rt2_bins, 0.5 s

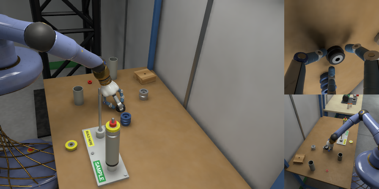R 542 -194 22, 35 -14 -93, 86 -36 37, 55, tips 0 -21 147, 37 22 147, -37 21 147. Base. Camera 212 -1103 791, 37 72 -58, 91 -40 9

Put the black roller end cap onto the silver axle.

0 128 128 127 128 128 128 169 128 123 130 122 125 130 134 124 130 128 128 128
